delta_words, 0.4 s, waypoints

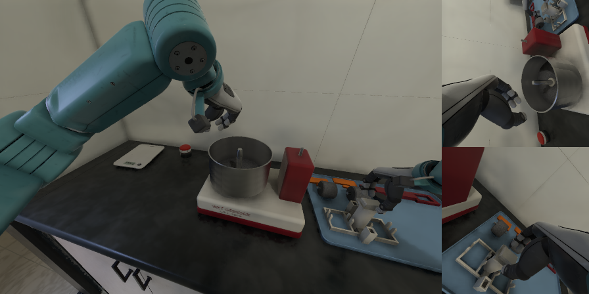R 427 331 285, 0 100 0, 27 0 96, 45, tips 15 17 125, 22 77 126, 4 77 126. L -17 137 350, -34 79 51, -83 0 -55, 21, tips 15 -29 124, 21 -65 125, 5 -65 125. Base. Head 0 29. Camera 451, 0 49 87, 100 0 0

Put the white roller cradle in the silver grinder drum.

R left 1 down 8 tipaway 0 open 1t500500500i500499500m500500500 L right 0 close 1t500500500i500501500m500501500 B500500500
